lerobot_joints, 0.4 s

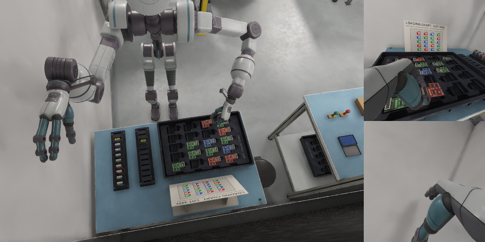R joints 106 13 -13 77 13 -71 10, 930 -234 903, 81 0 -59, 59 -1 81, 119, tips 21 -14 152, 30 130 154, 6 130 154. L joints -15 65 12 120 75 -31 33, 511 374 87, 7 -61 -79, -99 -12 0, 12, tips 21 -35 153, 23 -81 155, 9 -56 79. Torso joints 510. Base. Camera 1155 101 1582, -40 3 -92, 5 100 2
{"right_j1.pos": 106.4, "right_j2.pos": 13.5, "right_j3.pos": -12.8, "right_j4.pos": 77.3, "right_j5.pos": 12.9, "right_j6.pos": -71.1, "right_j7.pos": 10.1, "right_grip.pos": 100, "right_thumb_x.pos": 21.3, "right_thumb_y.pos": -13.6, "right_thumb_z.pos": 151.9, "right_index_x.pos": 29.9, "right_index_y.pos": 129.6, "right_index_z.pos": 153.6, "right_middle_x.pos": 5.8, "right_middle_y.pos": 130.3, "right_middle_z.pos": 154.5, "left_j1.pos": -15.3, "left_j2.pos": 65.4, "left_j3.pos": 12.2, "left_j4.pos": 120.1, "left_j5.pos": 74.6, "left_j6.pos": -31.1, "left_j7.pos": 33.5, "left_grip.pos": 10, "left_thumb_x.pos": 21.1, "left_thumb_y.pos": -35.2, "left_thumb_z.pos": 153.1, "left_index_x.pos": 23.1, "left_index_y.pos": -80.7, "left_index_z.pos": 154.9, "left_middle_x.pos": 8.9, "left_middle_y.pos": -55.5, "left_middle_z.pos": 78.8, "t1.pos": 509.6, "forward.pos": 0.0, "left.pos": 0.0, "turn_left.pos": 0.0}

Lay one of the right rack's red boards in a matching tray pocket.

{"right_j1.pos": 106.3, "right_j2.pos": 13.5, "right_j3.pos": -12.8, "right_j4.pos": 77.4, "right_j5.pos": 13.0, "right_j6.pos": -71.2, "right_j7.pos": 10.1, "right_grip.pos": 100, "right_thumb_x.pos": 21.2, "right_thumb_y.pos": -13.5, "right_thumb_z.pos": 151.9, "right_index_x.pos": 30.0, "right_index_y.pos": 129.5, "right_index_z.pos": 153.6, "right_middle_x.pos": 5.7, "right_middle_y.pos": 130.2, "right_middle_z.pos": 154.5, "left_j1.pos": -11.6, "left_j2.pos": 64.9, "left_j3.pos": 6.3, "left_j4.pos": 117.8, "left_j5.pos": 75.5, "left_j6.pos": -29.7, "left_j7.pos": 31.2, "left_grip.pos": 0, "left_thumb_x.pos": 23.3, "left_thumb_y.pos": -53.4, "left_thumb_z.pos": 148.2, "left_index_x.pos": 26.1, "left_index_y.pos": -61.2, "left_index_z.pos": 149.1, "left_middle_x.pos": 8.9, "left_middle_y.pos": -55.5, "left_middle_z.pos": 78.7, "t1.pos": 509.6, "forward.pos": 0.1, "left.pos": 0.0, "turn_left.pos": 0.0}
